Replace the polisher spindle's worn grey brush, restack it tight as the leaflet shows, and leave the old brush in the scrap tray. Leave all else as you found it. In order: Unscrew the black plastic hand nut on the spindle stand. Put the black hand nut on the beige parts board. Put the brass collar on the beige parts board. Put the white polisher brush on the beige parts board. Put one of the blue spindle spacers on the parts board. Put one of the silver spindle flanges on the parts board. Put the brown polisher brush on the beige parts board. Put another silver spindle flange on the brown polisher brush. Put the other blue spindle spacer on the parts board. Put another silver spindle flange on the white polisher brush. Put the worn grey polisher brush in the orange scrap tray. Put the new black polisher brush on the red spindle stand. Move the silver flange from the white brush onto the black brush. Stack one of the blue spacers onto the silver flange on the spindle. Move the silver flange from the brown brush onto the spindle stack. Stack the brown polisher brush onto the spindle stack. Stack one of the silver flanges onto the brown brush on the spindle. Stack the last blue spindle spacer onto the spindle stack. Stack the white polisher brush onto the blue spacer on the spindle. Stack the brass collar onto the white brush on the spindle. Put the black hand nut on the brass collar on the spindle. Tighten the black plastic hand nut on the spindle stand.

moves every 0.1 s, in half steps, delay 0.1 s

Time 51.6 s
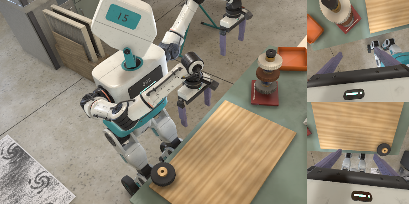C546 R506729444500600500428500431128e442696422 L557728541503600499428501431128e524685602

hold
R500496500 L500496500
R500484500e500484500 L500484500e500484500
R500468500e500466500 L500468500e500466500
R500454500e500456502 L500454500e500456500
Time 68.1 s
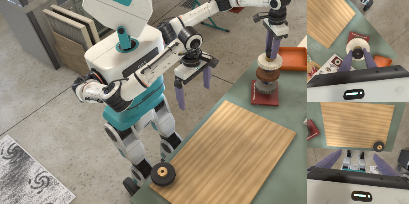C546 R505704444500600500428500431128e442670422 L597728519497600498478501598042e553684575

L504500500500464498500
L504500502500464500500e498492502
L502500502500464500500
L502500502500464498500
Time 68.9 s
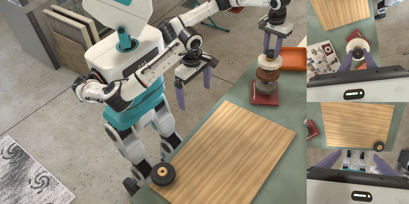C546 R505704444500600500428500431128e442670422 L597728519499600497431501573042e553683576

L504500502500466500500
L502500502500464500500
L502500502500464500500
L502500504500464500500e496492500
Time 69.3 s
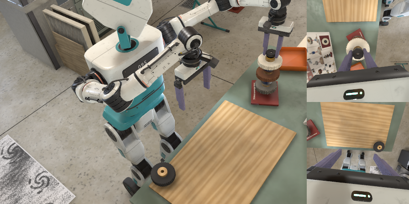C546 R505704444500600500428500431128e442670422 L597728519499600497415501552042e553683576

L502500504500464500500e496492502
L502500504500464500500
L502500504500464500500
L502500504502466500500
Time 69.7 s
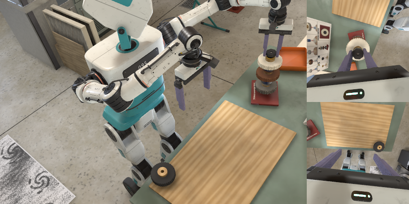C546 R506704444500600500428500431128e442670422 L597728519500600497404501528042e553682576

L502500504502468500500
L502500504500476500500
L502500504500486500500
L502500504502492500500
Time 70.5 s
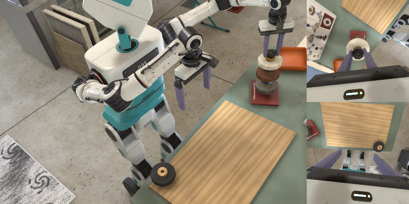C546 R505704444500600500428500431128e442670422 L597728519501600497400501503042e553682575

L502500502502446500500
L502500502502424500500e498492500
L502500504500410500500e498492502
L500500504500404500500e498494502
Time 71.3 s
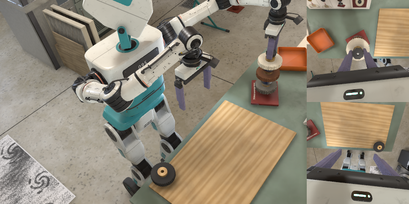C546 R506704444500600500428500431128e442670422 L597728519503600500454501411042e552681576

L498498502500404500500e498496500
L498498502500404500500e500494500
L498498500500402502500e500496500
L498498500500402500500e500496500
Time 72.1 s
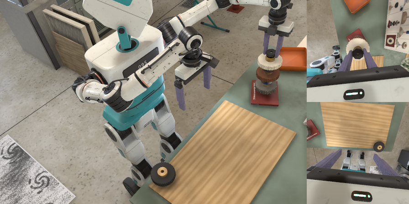C546 R506704444500600500428500431128e442670422 L597728519501600503584501446042e552679576

L500498498500408500500e498496498
L500498498500416500500e498494498
L500498498500436500500
L502498498500458500500
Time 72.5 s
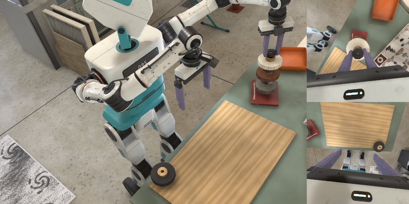C546 R505704444500600500428500431128e442670422 L597728519499600503599501513042e551678576

L502498498500480500500
hold
hold
hold
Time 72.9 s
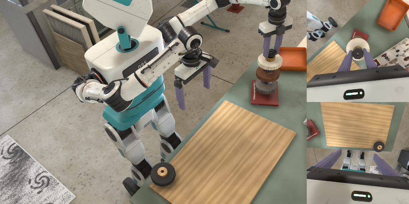C546 R505704444500600500428500431128e442670422 L597728519498600503595501532042e551678576

hold
L502498496500500500514
hold
L502498498498504500518
L502498498498518500500
L502498498500538500500
L500500500502566500500
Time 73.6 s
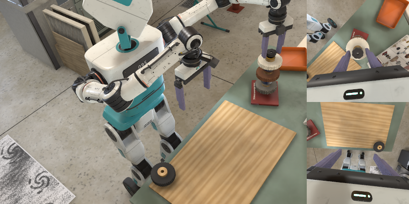C546 R506704444500600500428500431128e442670422 L597728519499600502597501523060e551678576

L500500500500588500500e500500498
L500500500500598500500
L500500500500600500500
L500502500500600500500
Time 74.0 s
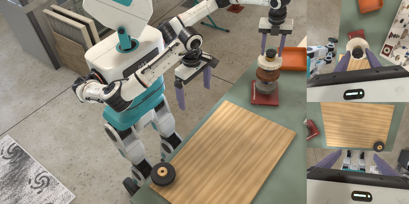C546 R506704444500600500428500431128e442670422 L597728519500600503591501458060e552679576

L500502500500600500500e502502500
L500500502500600500500e500498500
L500500500500600500500e502500498
L500500500500600500500e502504498
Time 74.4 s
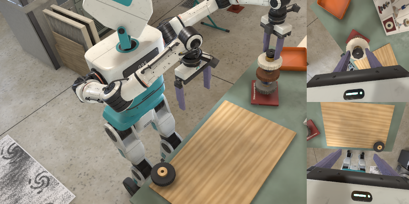C546 R506704444500600500428500431128e442670422 L597728519502600502536501407060e552680576

L500500500502600500500e502504498
L500500500502600500500e502504498
L500500500500600500500e502502498
L500500500500600500500e500504500
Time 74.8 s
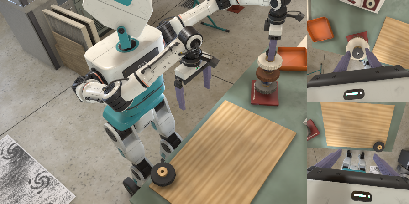C546 R506704444500600500428500431128e442670422 L597728519503600500462501408060e552680576

L500500500500602500500e502504500
L500502500500602500500e502504500
L500502500500600500500e500502500
L500500500500600500500e500502500
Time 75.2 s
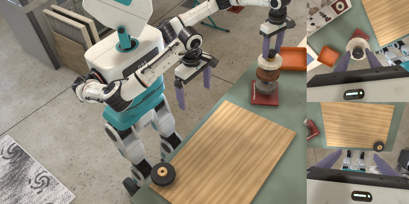C546 R506704444500600500428500431128e442670422 L597728519502600498408501461060e553681576

L500498500500600500500
L500500502500600500500
L502500502500600500500
L502500500500600498500e500500500
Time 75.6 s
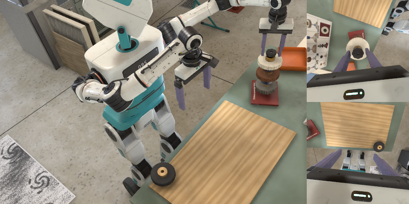C546 R506704444500600500428500431128e442670422 L597728519500600497406501535060e553682575

L500500498500600498500e498498500
L498498498500602500500
L500498500500602500500
L500500500500600500500
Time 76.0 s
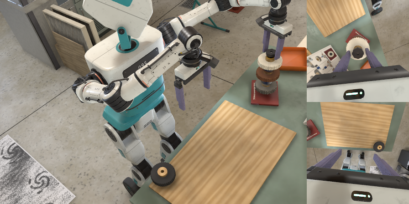C546 R505704444500600500428500431128e442671422 L597728519498600498458501591060e553683575

L500500500500600500500e500498502
L500500500500600500500e500496502
L500500500500596500500
L500502500500578500500
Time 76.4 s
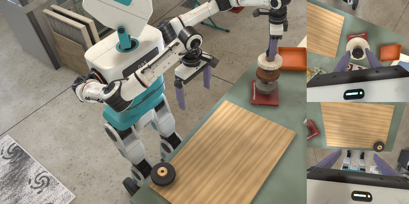C546 R506704444500600500428500431128e442670422 L597728519497600500532501595060e553683575

L500502500500556500500
L500500500500530500500
hold
hold
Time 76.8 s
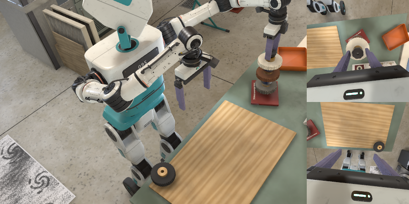C546 R506704444500600500428500431128e442670422 L597728519497600501563501578060e554684575

L500500500500498500460
L500500500500498500460
L500500500500500500460
L500500500500500500460
L500500500500500500490
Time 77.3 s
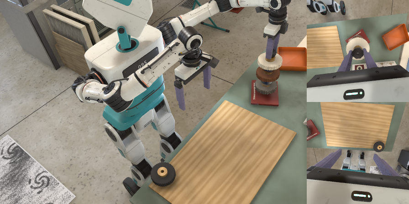C546 R506704444500600500428500431128e442670422 L597728519497600501562501578042e554684575

L500500500500500500490
L500500500500500500490
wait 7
L500500500500480500500
L500500500500456500500
L500500500500430500500e496494502
L500500502500410500500e496492502
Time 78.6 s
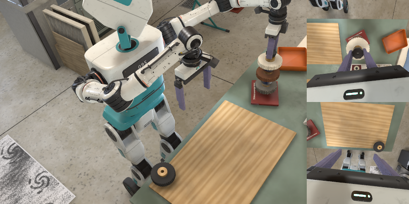C546 R506704444500600500428500431128e442670422 L597728519497600500549501587042e554684575

L500500500500402500500e498496502
L500500500500400500500e500496502
L500500500500398500500e500496500
L500500500500398500500e498498500
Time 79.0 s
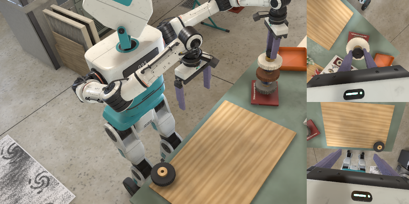C546 R506704444500600500428500431128e442670422 L597728519498600498480501598042e553683575

L500500500500400500500e498498500
L500500500500400500500e500496500
L500500500500400500500e500496500
L500500500500400500500e500496500
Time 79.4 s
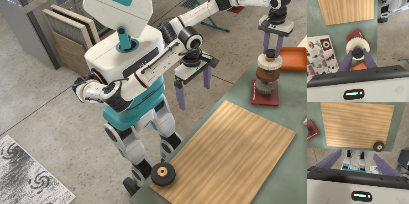C546 R506704444500600500428500431128e442670422 L597728519499600497417501556042e553682575

L500500500500398500500e500496500
L500500498500398500500e500496498
L502500500500400500500e498498498
L502500500500400500500e498496498
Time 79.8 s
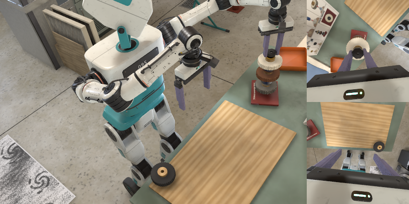C546 R506704444500600500428500431128e442670422 L597728519502600498402501482042e553681576

L502500500500398500500e500496500
L502498500500398500500e500496500
L502498500500400500500e498496498
L502498500500400500500e498496498
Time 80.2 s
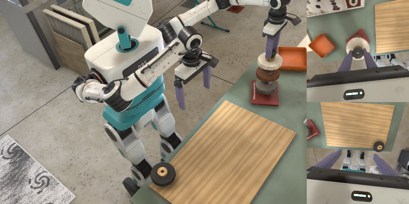C546 R505704444500600500428500431128e442670422 L597728519503600499441501419042e552681576

L502498500500398500500e500494500
L502498500500398500500e500494500
L502498500500400500500e498496500
L502500500500400500500e498496500
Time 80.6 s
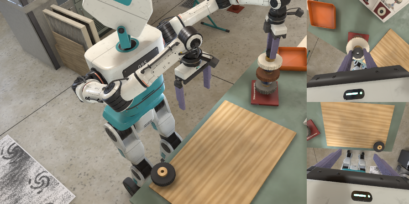C546 R506704444500600500428500431128e442670422 L596728519502600501514501401042e552680576

L502500500500398500500e498496500
L502500502500398500500e498496500
L502500502500400500500e498496500
L502500502500400500500e498496500
